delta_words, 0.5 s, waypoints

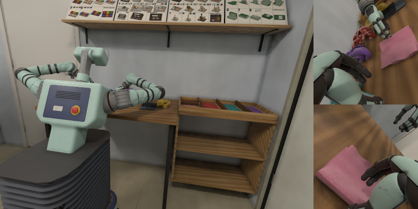R -303 311 1238, -7 100 1, -99 -8 15, 44, tips 12 11 104, 18 68 105, 4 67 105. L -554 234 1267, 16 99 6, -92 17 -35, 35, tips 13 -15 104, 18 -63 105, 3 -63 106. Base. Camera 1158, 2 27 96, 100 -6 0

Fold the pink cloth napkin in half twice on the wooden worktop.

R left 13 down 30 away 1 tipaway 0 open 1t500501500i500499500m500500500 L right 0 open 1t500500500i500500500m500499500 B500500500
